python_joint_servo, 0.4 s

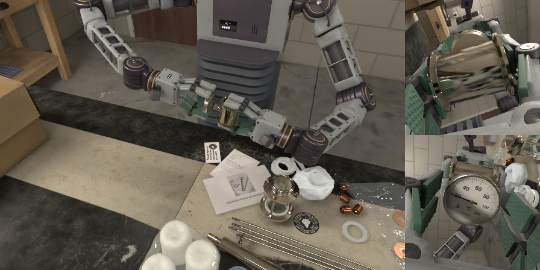R joints 85 52 -96 108 -10 29 6, 545 22 1002, 7 98 -16, -14 -15 -98, 74. L joints 27 36 -26 94 -40 71 11, 553 92 992, -10 -98 17, 2 17 98, 64. Torso joints 255. Camera 1214 255 1515, -70 -25 -67, -34 94 0
right.servo_j([1.482, 0.916, -1.676, 1.889, -0.169, 0.510, 0.102])
right.gripper.move(0.074)
left.servo_j([0.480, 0.635, -0.448, 1.634, -0.700, 1.232, 0.187])
left.gripper.move(0.064)
torso.move(0.255)

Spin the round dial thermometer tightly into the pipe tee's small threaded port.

right.servo_j([1.324, 0.917, -1.496, 1.888, -0.377, 0.529, -0.543])
left.servo_j([0.544, 0.746, -0.590, 1.649, -0.557, 1.152, 0.849])
left.gripper.move(0.054)
